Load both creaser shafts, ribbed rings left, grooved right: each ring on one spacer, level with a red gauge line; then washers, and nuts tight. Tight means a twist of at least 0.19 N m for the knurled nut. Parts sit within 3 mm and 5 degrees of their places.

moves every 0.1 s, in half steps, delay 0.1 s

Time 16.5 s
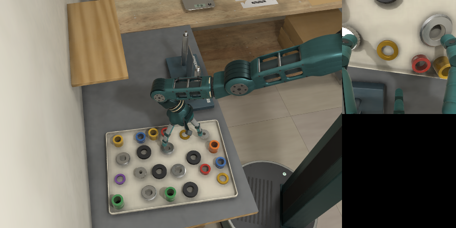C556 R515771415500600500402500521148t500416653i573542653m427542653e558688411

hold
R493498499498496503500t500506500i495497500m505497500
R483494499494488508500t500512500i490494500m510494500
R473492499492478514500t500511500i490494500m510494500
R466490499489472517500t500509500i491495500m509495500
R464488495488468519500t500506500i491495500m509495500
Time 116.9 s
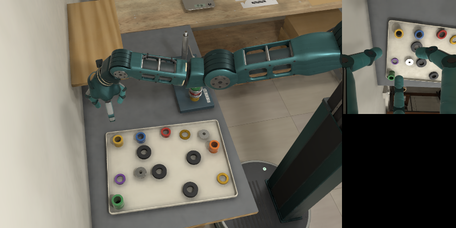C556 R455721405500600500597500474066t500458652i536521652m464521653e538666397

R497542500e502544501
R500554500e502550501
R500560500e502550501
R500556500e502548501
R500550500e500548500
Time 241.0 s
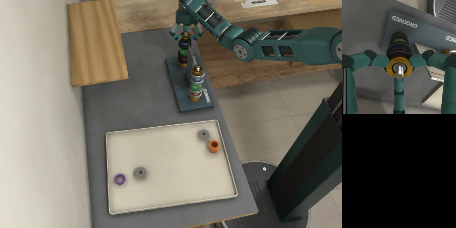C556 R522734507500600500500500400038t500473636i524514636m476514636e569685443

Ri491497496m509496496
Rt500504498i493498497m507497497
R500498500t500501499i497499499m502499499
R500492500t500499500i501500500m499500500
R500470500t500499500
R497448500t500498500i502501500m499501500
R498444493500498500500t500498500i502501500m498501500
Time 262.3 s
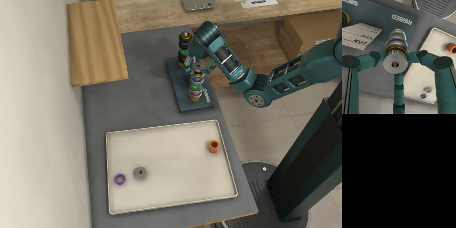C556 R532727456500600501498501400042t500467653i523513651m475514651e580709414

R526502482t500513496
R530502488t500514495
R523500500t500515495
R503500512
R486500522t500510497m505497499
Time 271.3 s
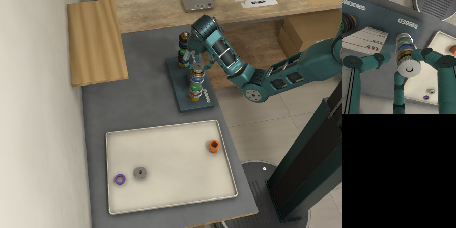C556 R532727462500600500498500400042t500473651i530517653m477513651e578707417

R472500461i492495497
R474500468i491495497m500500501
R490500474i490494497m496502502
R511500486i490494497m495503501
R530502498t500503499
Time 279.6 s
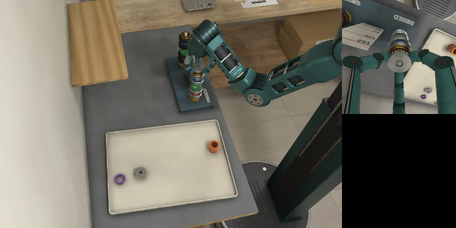C556 R532727457500600500499500400038t500472652i525514652m478512652e579708415

R480464487501488498500t500499500i502501500m499500499
R459480478501476496500t500496500i503502500m495503500
R443502469501466496500i504502500m493504501
R435518460502462497500t500496500
R434530454501462498500m496502501
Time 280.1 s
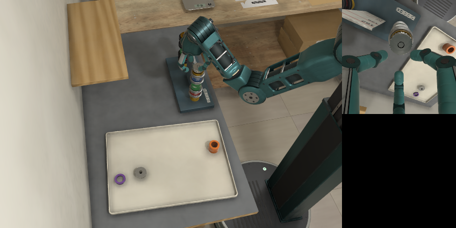C556 R523722452502600502519501402047t500468652i528516652m474515652e573705413

R435534450501462498500
R437534444500460500500
R435536440500460500500m499501500
R438538437500460500500
R439540432499460502500
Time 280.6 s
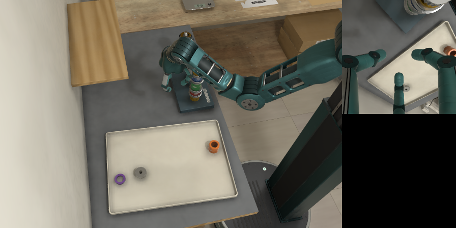C556 R505732438504600503553501415051t500466652i529517652m471517652e569704406

R444542426499460502500
R447542421499460502500
R451544416499460502500
R452546412499462502500
R455548407496462502500
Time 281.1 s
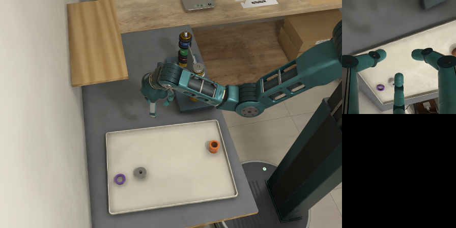C556 R491743417503600504580500440051t500466652i529517652m470517652e566703398

R458548404496460502500
R465548402496460502500
R472546400496462502500
R476544400498464503500
R483546398498464503500
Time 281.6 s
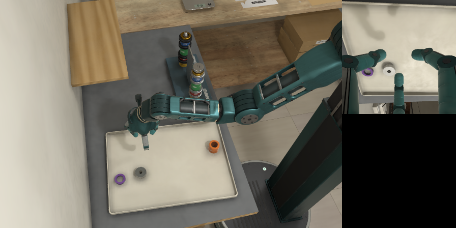C556 R481756391502600502596499472051t500466652i529517652m470517652e563699389

R488542407496468502500
R494532429496474502500
R497520455499484502500
R500508480499492502500
hold
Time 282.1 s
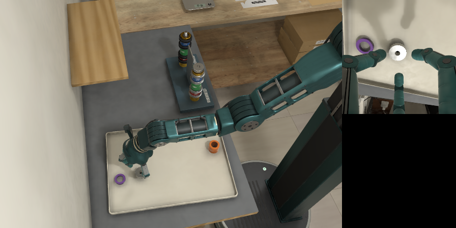C556 R479764372500600501600500494051t500466652i529517652m470517652e560697383

hold
hold
R499516502
R499532502
R498540503
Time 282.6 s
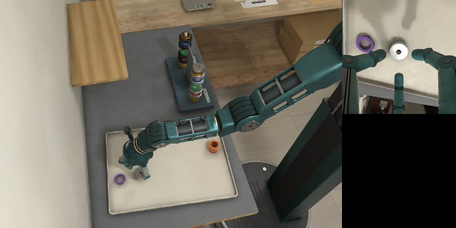C556 R479767372500600500600500495051t500466652i529517652m470517652e560696383

R496538502
R499536502
R500530500
R500518500
hold
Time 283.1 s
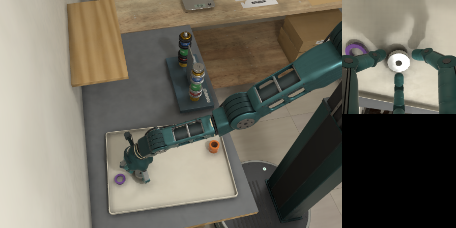C556 R478776372500600500600500495051t500466652i529517652m470517652e555691382

hold
hold
Rt500502500i498499500m502499500
Rt500507500i493496500m507496500
Rt500511500i490494500m510494500
Rt500508500i493496500m507496500
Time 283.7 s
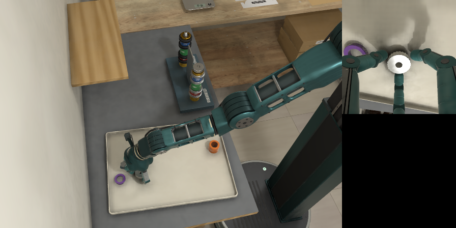C556 R478776372500600500600500495043t500470652i526515652m474515652e555691382

Rt500501499i497498498m503498498
Rt500503498i493496496m508496496
R500500500t500505497m509495495
R498490499t500504499i495497498m506496498
R500476500t500504498i494497497m507496497
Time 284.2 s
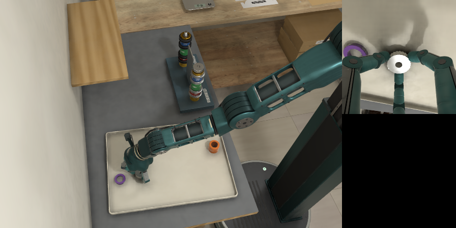C556 R478776372500600500600500495037t500473652i523513652m476514652e556692382

R500458500t500505498i493496497m508495497
R502446501t500506497i492495496m509495496
R500448500t500506498i492495497
R500462500
R500480500
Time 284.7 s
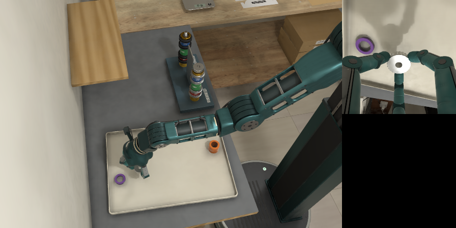C556 R478764372500600500600501495037t500473651i523513651m477514652e560697383

R500494500
hold
hold
R508496526500506500500
R516492555500514500500
